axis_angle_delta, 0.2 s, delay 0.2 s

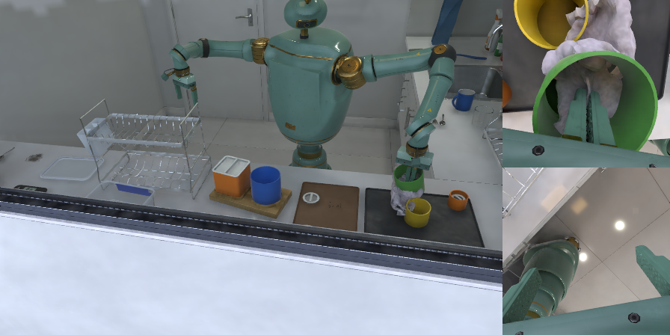R 419 -386 261, 0 0 -100, 0 -100 0, 110. L 181 587 122, 0 0 -100, 20 -98 0, 3. Base. Camera 1330 998 994, -55 -60 -57, -70 71 -7

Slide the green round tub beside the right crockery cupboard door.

right position: 0.0 0.0 0.0
left position: 1.0 -1.4 0.4; rotation: -0.01 0.04 -1.00 5.5; gripper: 0.0
base: 0.0 0.0 0.0
